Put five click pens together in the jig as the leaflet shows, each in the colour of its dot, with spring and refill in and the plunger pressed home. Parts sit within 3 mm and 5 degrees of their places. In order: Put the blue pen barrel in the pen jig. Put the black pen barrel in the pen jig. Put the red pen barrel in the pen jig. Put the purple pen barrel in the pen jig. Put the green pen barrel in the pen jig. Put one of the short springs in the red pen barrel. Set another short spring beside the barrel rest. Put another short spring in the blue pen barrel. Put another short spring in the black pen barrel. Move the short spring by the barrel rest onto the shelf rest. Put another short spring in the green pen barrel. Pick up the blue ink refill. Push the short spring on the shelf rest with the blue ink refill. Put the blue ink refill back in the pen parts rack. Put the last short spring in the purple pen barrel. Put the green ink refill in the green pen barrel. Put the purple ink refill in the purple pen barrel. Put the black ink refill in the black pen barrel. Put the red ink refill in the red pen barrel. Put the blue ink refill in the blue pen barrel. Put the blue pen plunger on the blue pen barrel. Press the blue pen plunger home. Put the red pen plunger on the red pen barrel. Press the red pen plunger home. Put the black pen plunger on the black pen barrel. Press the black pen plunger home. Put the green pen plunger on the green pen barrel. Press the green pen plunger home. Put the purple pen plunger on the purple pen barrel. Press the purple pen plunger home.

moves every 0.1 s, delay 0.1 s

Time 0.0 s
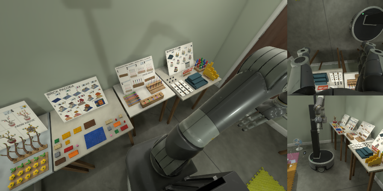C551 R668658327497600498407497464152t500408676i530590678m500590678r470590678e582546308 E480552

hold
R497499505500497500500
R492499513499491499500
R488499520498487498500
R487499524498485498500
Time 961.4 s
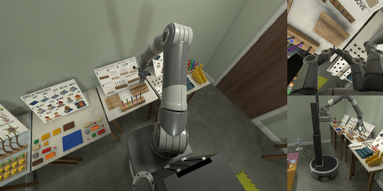C558 R499705424499599515546487588001t500487676i530595676m500511678r470594676e532563357 E480558

R491488479
R491490478500500499500
R491492478
R489494477
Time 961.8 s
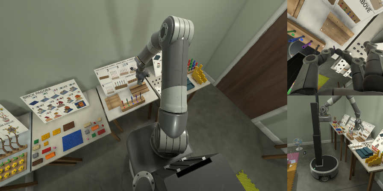C558 R495700415500599515545487588001t500487676i530595676m500511678r470594676e529555351 E480558

R488495477e493489490
R489495477e493489490
R489495476e492489489
R488496476e490489489
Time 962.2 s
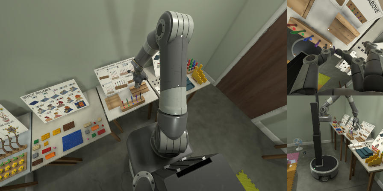C558 R490698404500599515546487588001t500487676i530595676m500511678r470594676e525550347 E480558

R489498476e490491490
R490499479e490493492
R492502480e491495494
R493503483e492497496
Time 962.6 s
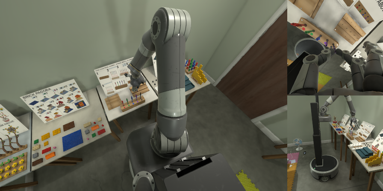C558 R486697395500599515546487588001t500487676i530595676m500511678r470594676e521546342 E480558

R494503487e493498497
R496503490e494499498
R497503493e495500499
R498502496e497500499
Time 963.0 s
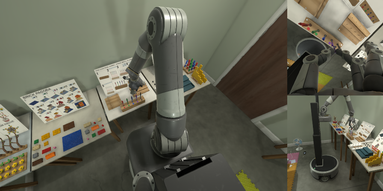C558 R483698389500599515546487588001t500487676i530595676m500511678r470594676e517544340 E480558

Re499500500
hold
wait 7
R500501499
R501502499
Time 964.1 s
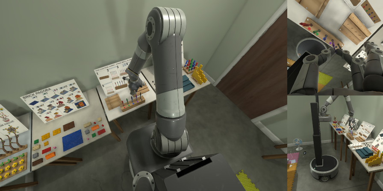C558 R483699388500599515546487588001t500487676i530595676m500511678r470594676e517544340 E480558

R501503499
R500504500
R500503500
R500502500
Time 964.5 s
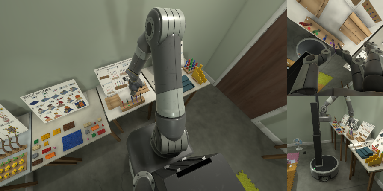C558 R483700388500599515545487588001t500487676i530595676m500511678r470594676e516545341 E480558

hold
hold
R500500500
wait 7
R500503500e500504500
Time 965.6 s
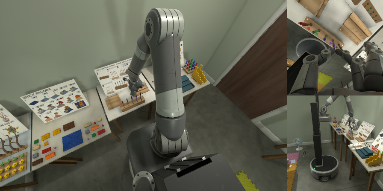C558 R483701388500599515546487588001t500487676i530595676m500511678r470594676e516545341 E480558

R500507500e500508500
R500508500e500508500
Re500504500
hold
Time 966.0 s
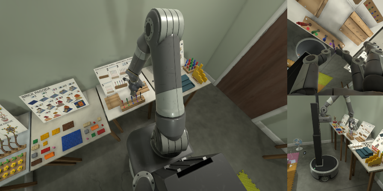C558 R483701388500599515546487588001t500487676i530595676m500511678r470594676e516545341 E480558

hold
hold
hold
hold
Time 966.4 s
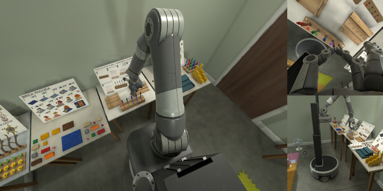C558 R483701388500599515546487588001t500487676i530595676m500511678r470594676e516545341 E480558

hold
hold
hold
hold
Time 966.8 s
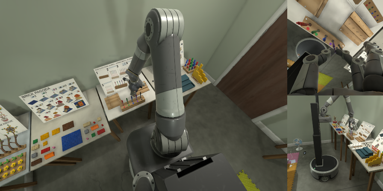C558 R483701388500599515546487588001t500487676i530595676m500511678r470594676e516545341 E480558

R500504500e500504500
R500511500e500511500
R500514500e501515500
R500511500e501512499
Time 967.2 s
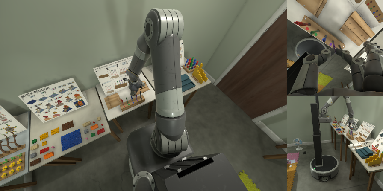C558 R483701388500599515546487588001t500487676i530595676m500511678r470594676e515545341 E480558

R500505500e500506499
Re500501500
hold
hold
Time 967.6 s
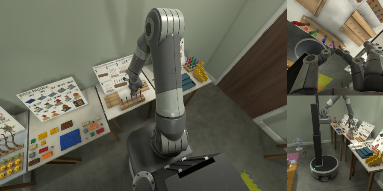C558 R483700388500599515546487588001t500487676i530595676m500511678r470594676e516545341 E480558

hold
hold
hold
hold
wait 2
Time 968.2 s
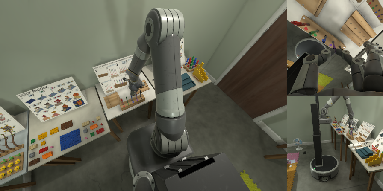C558 R483700388500599515546487588001t500487676i530595676m500511678r470594676e516545341 E480558

hold
hold
hold
hold
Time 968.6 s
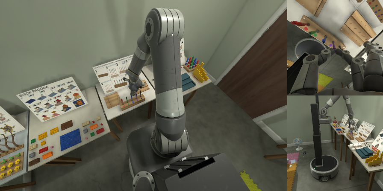C558 R483700388500599515546487588001t500487676i530595676m500511678r470594676e516545341 E480558

Rt500504499m500494498
Rt500501499m500498499
Rt500499500m500501500
Rt500498500m500502500
Rt500496500m500503500
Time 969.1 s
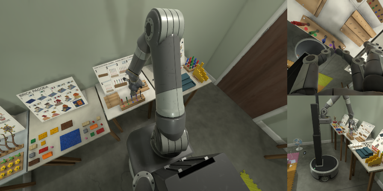C558 R483700388500599515546487588002t500486676i530595676m500512678r470594676e516545341 E480558

Rt500496500m500503500
Rt500497500i500504498m500503500r500504498
Ri500516491r500516492
Ri500522487r500520489
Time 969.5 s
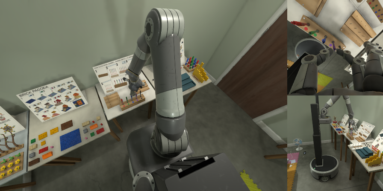C558 R483700388500599515546487588009t500482676i530596676m500515678r470595676e516545341 E480558

Ri500521486m500501500r500519488
Ri500513490r500514489
Ri500506495r500511491
Ri500503497
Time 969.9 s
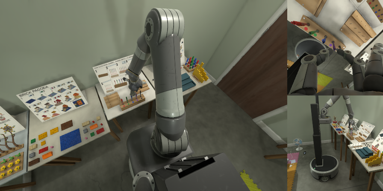C558 R483700388500599515546487588011t500482676i530618663m500516678r470617663e516545341 E480558

Ri500508493r500504497
Ri500505496r500502498
Rr500501499
hold
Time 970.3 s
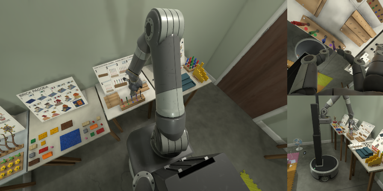C558 R483700388500599515546487588011t500482676i530624658m500516678r470624657e516545341 E480558

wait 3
Rt500504500m500495500
Rt500505500m500494500
Rt500505500m500494500
Rt500505500m500494499
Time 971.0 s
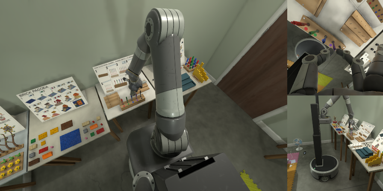C558 R483700388500599515546487588004t500485676i530625657m500512679r470624657e516545341 E480558

Rt500505500m500495500
Rt500501500m500498499
Rt500507497i500498502m500488495r500497503
Rt500516492i500494505m500475487r500495505
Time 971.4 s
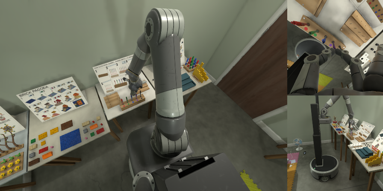C558 R483700388500599515546487588000t500488676i530624657m500508678r470624657e516545341 E480558

Rt500524487i500493506m500464478r500493506
Rt500525486i500493506m500463476r500492506
R500504500i500492506m500464477r500492506e500505500
R500511500t500524487i500492506r500492506e500511500
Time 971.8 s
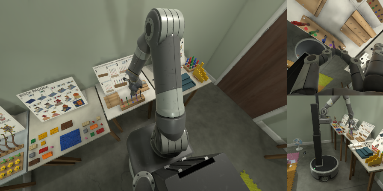C557 R483700388500599515546487588000t500490675i530618663m500506677r470616664e516545341 E480558

R500513500i500492506r500492505e500513500
R500510500i500492505r500492505e500510500
R501508499500501499500t500520490i500495503m500469482r500492505e499506502
R501508499t500516492i500499500m500474486r500493504e498504503
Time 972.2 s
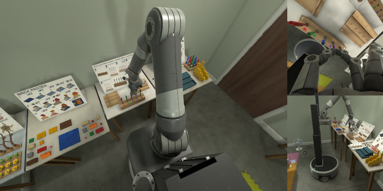C557 R483698389500599516546486588000t500491674i530607671m500506677r470607670e516544341 E480558

Rt500513494i500499500m500479489r500496502e497504504
Rt500509497i500500499m500484493r500500499
Rt500505498m500490496r500505497
Rt500503499i500505497m500493498r500509495
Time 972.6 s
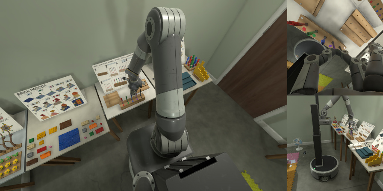C557 R483699389500599516546486588000t500490675i530605671m500506677r470602673e516545341 E480558

Ri500507496r500510494
Ri500508495r500508495
Ri500506496r500506496
Rr500504497
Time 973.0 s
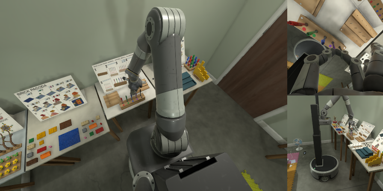C557 R483699389500599516546486588000t500490675i530613666m500506677r470613666e516545341 E480558

Ri500503498r500503498
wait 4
R500506499
R500502499e498498504
R500495499e498492504
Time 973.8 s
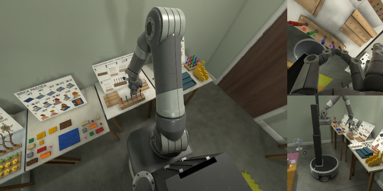C557 R483698389500599516546486588000t500490675i530616664m500506677r470617664e516544340 E480558

R500491500e498488503
R500492500e499491502
Re500496501
Rt500505499m500493497
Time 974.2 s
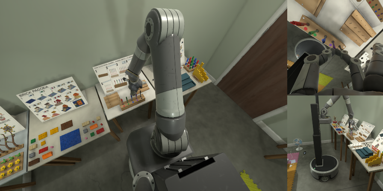C557 R483700388501599515546486588000t500490675i530617664m500506677r470617664e516546341 E480558

Rt500506498i500499501m500491496r500499500
Ri500498501m500490496r500499501
Rt500507497m500489495r500498501
Rt500505498i500500499m500491496r500499501
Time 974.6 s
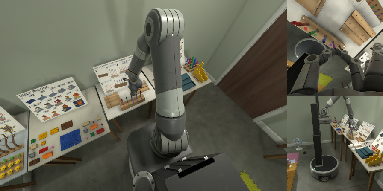C558 R483701388501599515546486588000t500490675i530616664m500506677r470616664e516546341 E480558

Rt500499499i500505496m500499498r500503497
Rt500493500i500509493m500508500r500509493
Rt500491501m500511501r500509492
Rt500492501i500506495
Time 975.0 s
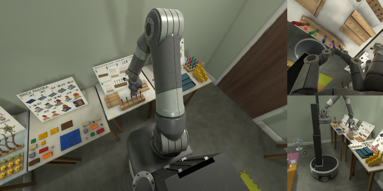C558 R483701388501599515546486588000t500488675i530619662m500507677r470618662e516546341 E480558

Rm500506501
Rt500498500r500505496
Rr500505496
hold
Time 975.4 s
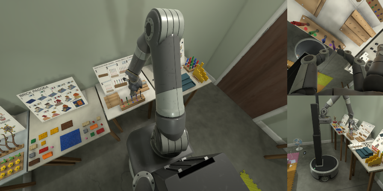C558 R483701388501599515546486588012t500481676i530624657m500517678r470620661e516546341 E480558

hold
hold
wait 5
R500502500
R500506500e500506500
